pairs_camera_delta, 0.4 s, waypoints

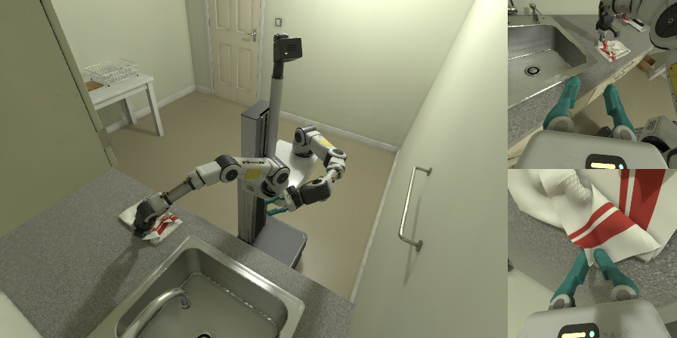R -457 260 1033, -45 59 67, 88 43 21, 5. L 58 141 950, -94 33 10, -15 -68 72, 36. Camera 1837, 3 -76 -65

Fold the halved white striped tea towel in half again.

R: position x=+1 y=-2 z=-3 rotation rx=+0.0 ry=-0.1 rz=+0.0 grip=+28 | L: position x=+0 y=+0 z=+0
